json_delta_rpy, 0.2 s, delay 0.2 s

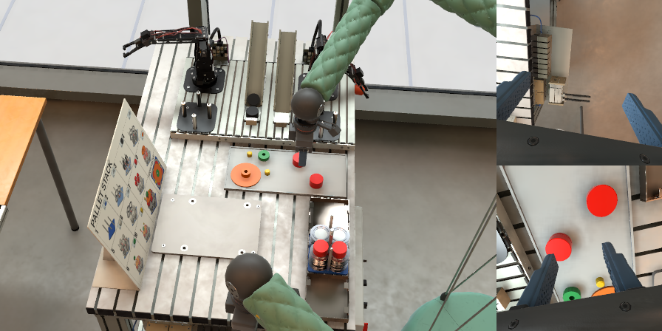R 677 -186 59, 0 0 -100, -11 99 0, 54. L 697 482 277, 0 0 -100, 0 100 0, 110. Base. Camera 566 1105 1601, 13 -61 -78, -98 -20 0

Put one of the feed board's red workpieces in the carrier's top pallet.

{"right": {"position": {"x": 1.0, "y": -2.5, "z": -10.9}}, "left": {"position": {"x": 0.2, "y": 0.4, "z": -0.3}}}
